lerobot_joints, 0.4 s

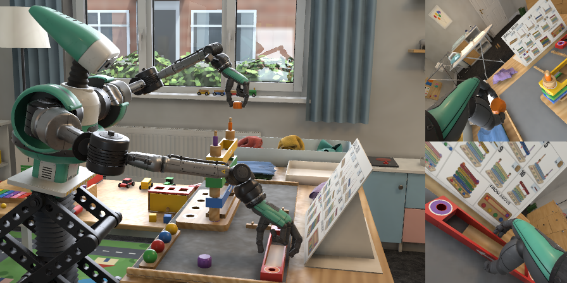R joints 89 39 -90 61 62 -48 34, 715 -294 31, 0 -5 -100, 100 -4 0, 64, tips 15 7 125, 24 86 125, 7 86 125, -10 40 66, -21 39 59. L joints 132 72 -96 98 92 -76 17, 544 332 337, 0 0 -100, -98 18 0, 19, tips 15 -22 124, 15 -69 125, 6 -44 67, -10 -42 59, -21 -40 54. Torso joints 188. Base. Camera 731 -1541 549, -14 97 -19, 99 15 1
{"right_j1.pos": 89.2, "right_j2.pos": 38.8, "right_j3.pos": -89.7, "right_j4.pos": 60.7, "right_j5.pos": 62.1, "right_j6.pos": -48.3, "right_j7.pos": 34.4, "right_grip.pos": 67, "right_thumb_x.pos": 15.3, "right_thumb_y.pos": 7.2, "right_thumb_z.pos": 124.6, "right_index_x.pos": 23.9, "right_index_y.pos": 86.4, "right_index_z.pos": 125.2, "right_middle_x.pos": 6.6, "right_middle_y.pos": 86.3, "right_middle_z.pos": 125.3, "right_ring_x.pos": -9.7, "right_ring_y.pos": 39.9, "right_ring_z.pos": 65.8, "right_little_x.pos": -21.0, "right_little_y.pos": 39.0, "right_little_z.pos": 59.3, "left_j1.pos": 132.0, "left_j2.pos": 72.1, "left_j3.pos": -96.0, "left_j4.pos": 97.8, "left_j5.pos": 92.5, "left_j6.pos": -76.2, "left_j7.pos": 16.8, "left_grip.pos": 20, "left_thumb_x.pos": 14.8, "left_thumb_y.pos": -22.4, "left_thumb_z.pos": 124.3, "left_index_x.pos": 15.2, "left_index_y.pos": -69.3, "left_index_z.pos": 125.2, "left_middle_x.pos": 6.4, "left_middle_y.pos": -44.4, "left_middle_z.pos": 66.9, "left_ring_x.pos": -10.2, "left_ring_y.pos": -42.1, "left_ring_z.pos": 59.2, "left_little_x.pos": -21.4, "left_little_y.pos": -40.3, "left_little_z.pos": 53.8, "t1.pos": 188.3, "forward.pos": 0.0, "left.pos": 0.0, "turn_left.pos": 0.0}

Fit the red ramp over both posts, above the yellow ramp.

{"right_j1.pos": 89.1, "right_j2.pos": 39.0, "right_j3.pos": -89.7, "right_j4.pos": 60.8, "right_j5.pos": 62.1, "right_j6.pos": -48.1, "right_j7.pos": 34.3, "right_grip.pos": 57, "right_thumb_x.pos": 15.3, "right_thumb_y.pos": 12.2, "right_thumb_z.pos": 124.6, "right_index_x.pos": 23.9, "right_index_y.pos": 80.4, "right_index_z.pos": 125.2, "right_middle_x.pos": 6.6, "right_middle_y.pos": 81.3, "right_middle_z.pos": 125.3, "right_ring_x.pos": -9.8, "right_ring_y.pos": 40.3, "right_ring_z.pos": 65.6, "right_little_x.pos": -21.2, "right_little_y.pos": 39.4, "right_little_z.pos": 58.8, "left_j1.pos": 132.0, "left_j2.pos": 72.1, "left_j3.pos": -96.0, "left_j4.pos": 97.8, "left_j5.pos": 92.5, "left_j6.pos": -76.2, "left_j7.pos": 16.8, "left_grip.pos": 5, "left_thumb_x.pos": 15.3, "left_thumb_y.pos": -27.3, "left_thumb_z.pos": 123.4, "left_index_x.pos": 15.7, "left_index_y.pos": -64.5, "left_index_z.pos": 124.3, "left_middle_x.pos": 6.4, "left_middle_y.pos": -44.4, "left_middle_z.pos": 66.7, "left_ring_x.pos": -10.3, "left_ring_y.pos": -42.2, "left_ring_z.pos": 59.1, "left_little_x.pos": -21.0, "left_little_y.pos": -40.2, "left_little_z.pos": 53.9, "t1.pos": 188.3, "forward.pos": 0.1, "left.pos": 0.0, "turn_left.pos": 0.0}
